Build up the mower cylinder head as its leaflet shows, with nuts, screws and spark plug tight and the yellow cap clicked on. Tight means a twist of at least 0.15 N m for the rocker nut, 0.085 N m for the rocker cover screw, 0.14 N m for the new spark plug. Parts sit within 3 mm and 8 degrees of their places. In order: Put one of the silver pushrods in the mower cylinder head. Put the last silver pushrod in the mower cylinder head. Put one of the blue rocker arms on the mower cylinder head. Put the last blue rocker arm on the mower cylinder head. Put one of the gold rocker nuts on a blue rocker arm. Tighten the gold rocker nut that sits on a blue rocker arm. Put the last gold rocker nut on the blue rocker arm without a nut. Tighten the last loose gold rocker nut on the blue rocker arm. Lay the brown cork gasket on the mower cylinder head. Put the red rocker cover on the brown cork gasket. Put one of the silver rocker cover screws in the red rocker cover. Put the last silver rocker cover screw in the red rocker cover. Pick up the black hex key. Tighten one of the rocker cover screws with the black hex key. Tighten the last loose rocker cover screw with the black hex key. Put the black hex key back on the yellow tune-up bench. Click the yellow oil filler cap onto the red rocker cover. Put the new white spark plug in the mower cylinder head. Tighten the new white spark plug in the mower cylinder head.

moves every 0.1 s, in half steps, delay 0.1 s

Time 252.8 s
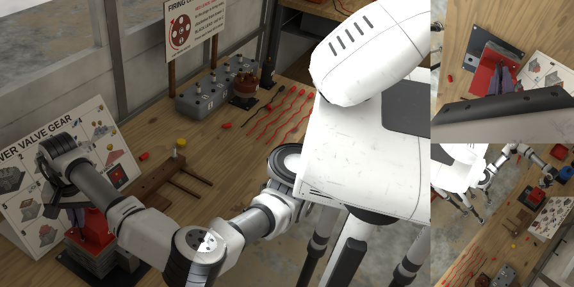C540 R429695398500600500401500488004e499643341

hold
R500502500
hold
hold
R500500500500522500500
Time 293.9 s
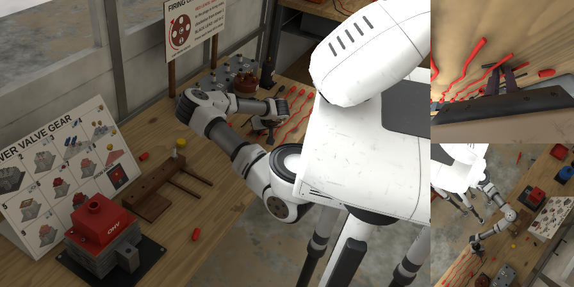C540 R555737552483582555405500470013e495658472

R484454495496498500500
R469446488492492498500
R435456476486484495500
R408470466480478493540
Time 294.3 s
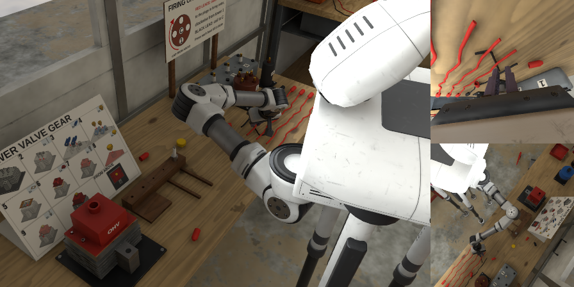C540 R547727549481585549407500465013e491651467

R392484463477474489540
R386492465477472489540
R386494463477472487540
R386494461477472485540
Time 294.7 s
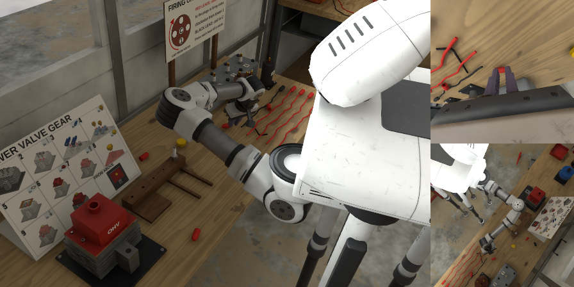C540 R523725541481594530416500446026e481649453

R390496461477474485532
R392498461479474485500
R390498463481472483500
R390498465481472483500
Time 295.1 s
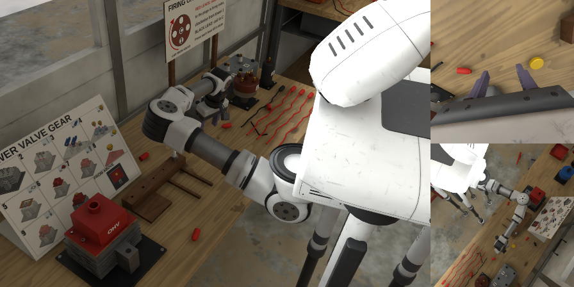C540 R499724533490599512428501430058e474651442

R402510468483476483500
R420524473487480485500
R447530483491486491500
R474528492
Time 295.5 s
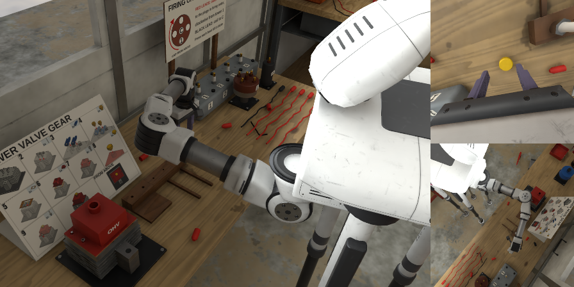C540 R481729527500600500440500420058e471656438

R492516498498498500500
hold
hold
hold
R504514500
